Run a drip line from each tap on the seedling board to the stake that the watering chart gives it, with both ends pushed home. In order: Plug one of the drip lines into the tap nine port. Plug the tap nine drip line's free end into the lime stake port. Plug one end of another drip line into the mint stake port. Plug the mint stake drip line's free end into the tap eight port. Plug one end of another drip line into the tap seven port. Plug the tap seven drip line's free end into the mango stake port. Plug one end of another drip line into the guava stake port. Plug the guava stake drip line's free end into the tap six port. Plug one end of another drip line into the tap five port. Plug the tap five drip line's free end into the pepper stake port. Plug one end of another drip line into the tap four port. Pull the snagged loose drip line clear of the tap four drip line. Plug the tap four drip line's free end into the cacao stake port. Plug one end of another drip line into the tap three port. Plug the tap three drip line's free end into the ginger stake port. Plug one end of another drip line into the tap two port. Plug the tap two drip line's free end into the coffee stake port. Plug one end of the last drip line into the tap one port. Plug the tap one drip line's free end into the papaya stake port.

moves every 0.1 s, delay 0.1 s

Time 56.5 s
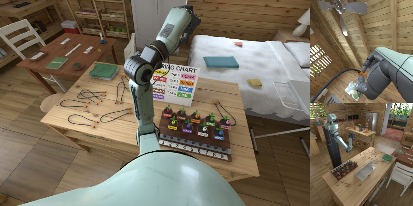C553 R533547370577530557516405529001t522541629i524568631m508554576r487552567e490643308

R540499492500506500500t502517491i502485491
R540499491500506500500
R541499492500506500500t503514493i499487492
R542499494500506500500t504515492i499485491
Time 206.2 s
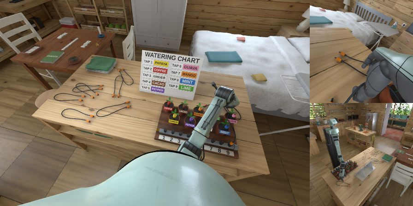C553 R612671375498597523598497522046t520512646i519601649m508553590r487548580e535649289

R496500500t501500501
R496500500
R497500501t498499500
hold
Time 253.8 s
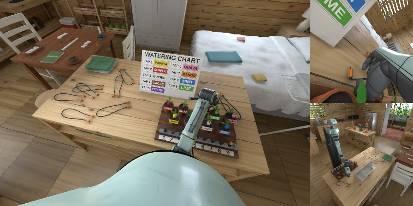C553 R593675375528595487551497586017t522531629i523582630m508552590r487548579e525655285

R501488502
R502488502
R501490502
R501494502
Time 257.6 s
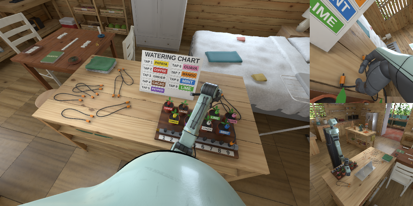C553 R594668376528595487551497586005t520535643i527568636m508552590r487548579e527652289

Rt499500501
Ri500500501
Rt499500501
Rt497499501i500501501
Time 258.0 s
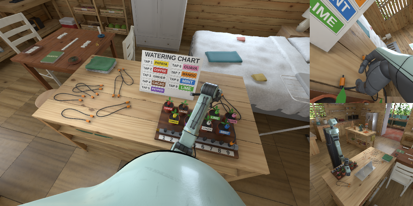C553 R594668376528595487551497586006t518535644i527568637m508552590r487548579e527652289

Rt496499501i500501501
hold
Rt498499501i500501501
Ri500501501
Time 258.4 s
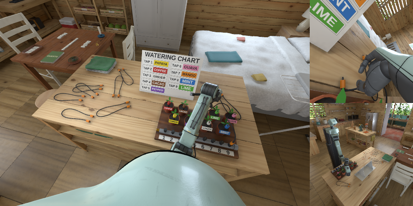C553 R594668376528595487551497586007t514534645i527569638m508552590r487548579e527652289

hold
Rt500500501i500501501
hold
Rt500499501i500501501
Rt499498501i500501501
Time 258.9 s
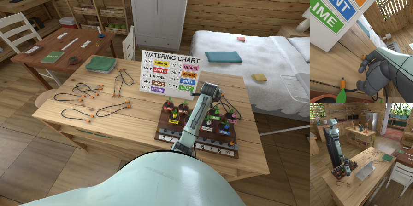C553 R594668376528595487551497586009t514533646i527570640m508552590r487548579e527652289

hold
Rt499498501i500501501
Rt499497501
Ri500501501
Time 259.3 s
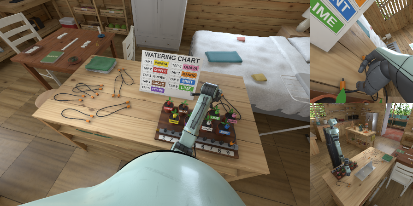C553 R594668376528595487551497586011t513531648i527571641m508552590r487548579e527652289

Rt500498500i500501501
hold
Ri500501501
Ri500501501
Ri500501501
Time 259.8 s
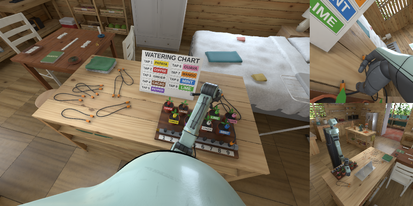C553 R594668376528595487551497586016t512528648i527574643m508552590r487548579e527652289

Ri500501501
Ri500501501
Ri500501501
Ri500501501
R500498500i500505503
R500496501
R501493501i500505503
R501490502i500505502
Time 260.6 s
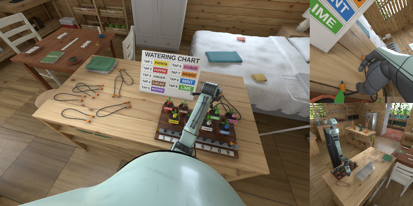C553 R594667377528595487551497586018t512528648i527579647m508552590r487548579e527652289

R502486502i500505502
R503483502501500501500
R504482501501500502500
R505482500502499504500
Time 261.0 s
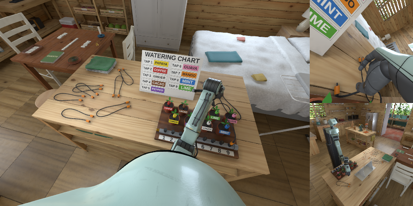C553 R595660377527595488551497586021t512528648i527585649m508552590r487548579e529650292

R507482498503498505500
R509481497503497507500
R510482496504496508500
R511482496505497508500
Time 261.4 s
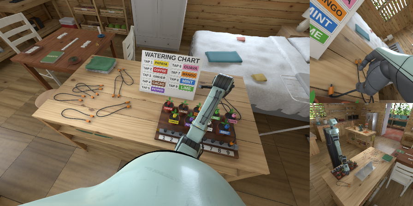C553 R598652377519598493548497588021t512528648i527585649m508552590r487548579e535647294

R509485497504497508500
R507486498503497507500
R506489498503498505500
R505492498502499504500
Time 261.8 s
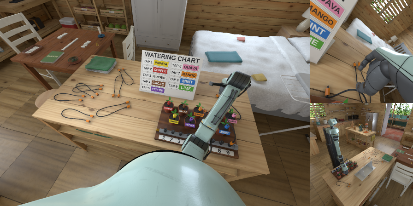C553 R601646376509600499544497590021t512528648i527585649m508552590r487548579e542643294

R503495499501499503500
hold
hold
hold
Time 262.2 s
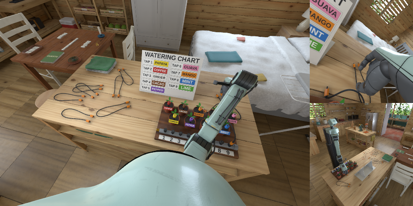C553 R602644376506600501543497590021t512528648i527585649m508552590r487548579e545641294

Rt500499500i500502501
Rt501490502i499512503
Rt504476502i496526502
Rt507469501i494529499
Rt506470498i494526496
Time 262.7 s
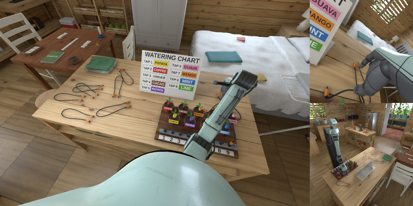C553 R602644376506600501543497590047t515512650i524605652m508552590r487548579e545641294

Rt503481497
Rt501491498
hold
hold
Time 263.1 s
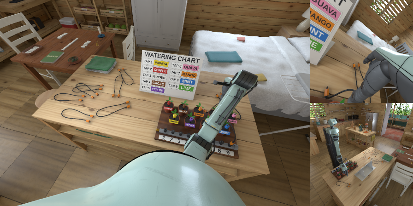C553 R602644376506600501543497590082t519487647i520625648m508552590r487548579e545641294

R500500499501499500500t500508501i500497501
R499500498501497499500t500511501i500494501
R499500497501496499500t500511500i500491501
R498500497502495499500t500509500i500490500
R497500495502493498500t500510500i500490500
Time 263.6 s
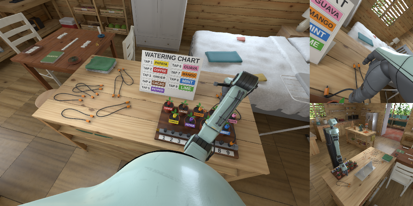C553 R602644375507600502540495592068t520498649i520618650m508552590r487548579e545642293

R497499494502491498500t500511500i500490500
R498499494503491498500t500511500i500490500
R498499494503491498500t500511500i500490500
R497499494503491498500t500511500i500490500
